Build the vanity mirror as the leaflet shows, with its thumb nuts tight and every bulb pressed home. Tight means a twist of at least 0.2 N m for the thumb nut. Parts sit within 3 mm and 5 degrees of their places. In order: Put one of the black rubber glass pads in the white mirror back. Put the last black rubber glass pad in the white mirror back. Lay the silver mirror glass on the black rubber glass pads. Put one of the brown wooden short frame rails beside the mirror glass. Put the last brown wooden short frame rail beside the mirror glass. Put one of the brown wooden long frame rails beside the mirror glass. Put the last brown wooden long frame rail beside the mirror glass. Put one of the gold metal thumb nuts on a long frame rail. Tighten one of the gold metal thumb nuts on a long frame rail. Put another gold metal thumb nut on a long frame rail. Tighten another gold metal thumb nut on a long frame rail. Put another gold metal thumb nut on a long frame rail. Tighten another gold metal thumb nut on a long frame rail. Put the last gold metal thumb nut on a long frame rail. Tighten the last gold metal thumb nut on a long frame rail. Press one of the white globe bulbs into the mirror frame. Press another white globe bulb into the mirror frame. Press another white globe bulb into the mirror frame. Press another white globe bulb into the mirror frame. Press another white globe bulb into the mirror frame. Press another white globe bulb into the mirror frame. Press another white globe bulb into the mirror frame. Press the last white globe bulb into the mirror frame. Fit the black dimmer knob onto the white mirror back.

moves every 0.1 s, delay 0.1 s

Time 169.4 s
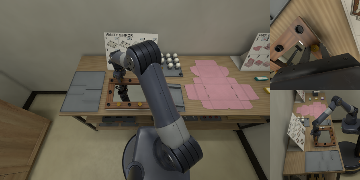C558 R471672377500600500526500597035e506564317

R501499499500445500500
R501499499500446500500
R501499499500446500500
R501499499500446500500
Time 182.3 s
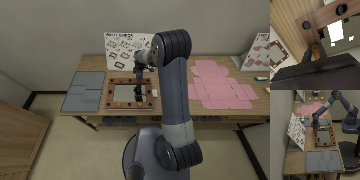C558 R506670377499600500480500402025e524555316

R501501499500559500500
R501501499500559500500
R501501499499559500500
R502501499499559500500
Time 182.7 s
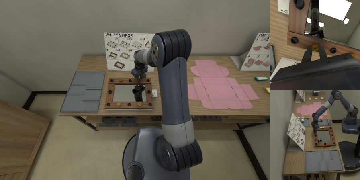C558 R506671377500600500411500454025e524555316

R502501499500560500500
R501501499500560500500
R501501499500560500500
R501501500500560500500
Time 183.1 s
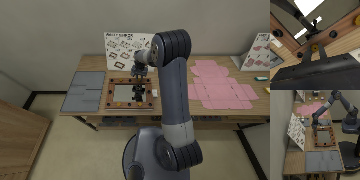C558 R507671377500600500409500541025e524555317

R501501500500559500500
R501501500500558500500
R501501500500560500500
R501500500500560500500
